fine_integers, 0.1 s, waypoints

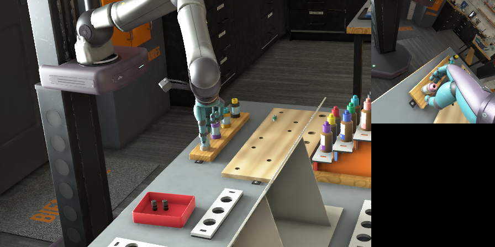R 512 -160 64, -2 -3 -100, -40 91 -2, 42, tips 15 18 124, 24 75 125, 6 75 125, -10 40 65, -22 40 57. Base. Camera 1266 -1505 733, -48 79 -38, 87 49 -8
51241,-16019,6431,6428,-30471,411,4199,1519,1825,12435,2385,7533,12502,633,7515,12469,-990,4001,6464,-2153,3985,5737,0,0,0

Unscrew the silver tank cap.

51315,-15974,6418,-3436,-30939,172,4222,1554,1765,12437,2383,7615,12500,632,7522,12466,-991,3997,6431,-2107,3994,5719,-16,-2,0
